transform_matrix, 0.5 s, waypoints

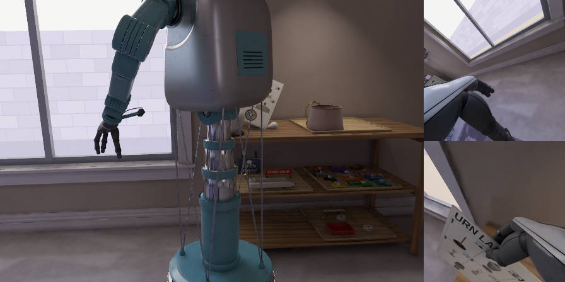R 386 -598 1083, 4 62 -78, 65 -61 -45, 0, tips 15 41 124, 24 52 125, 6 52 124. L 191 375 805, 0 0 -100, -100 0 0, 96, tips 15 12 123, 21 -106 124, 4 -106 125. Base. Camera -842 975 1097, 65 -72 -22, -74 -67 -2
right matrix: 0.757 0.652 0.043 0.386 0.491 -0.611 0.622 -0.598 0.432 -0.449 -0.782 1.083; gripper: 0.000; thumb: 0.015 0.041 0.124; index: 0.024 0.052 0.125; middle: 0.006 0.052 0.124
left matrix: 0.004 -1.000 -0.004 0.191 -1.000 -0.004 -0.001 0.375 0.001 0.004 -1.000 0.805; gripper: 0.096; thumb: 0.015 0.012 0.123; index: 0.021 -0.106 0.124; middle: 0.004 -0.106 0.125
base: 0.000 0.000 0.000

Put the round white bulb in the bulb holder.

right matrix: 0.757 0.652 0.043 0.404 0.489 -0.610 0.623 -0.586 0.432 -0.451 -0.781 1.085; thumb: 0.018 0.074 0.105; index: 0.019 0.035 0.116; middle: 0.005 0.036 0.114
left matrix: 0.004 -1.000 -0.004 0.191 -1.000 -0.004 -0.001 0.375 0.001 0.004 -1.000 0.804
